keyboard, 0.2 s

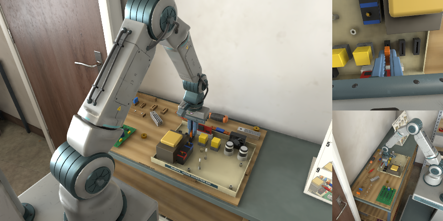R 90 646 768, 0 100 -1, -86 0 51, 8. Base. Camera 702, -1 57 82, 100 2 0

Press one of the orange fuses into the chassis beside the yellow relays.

> a1 f2 x8
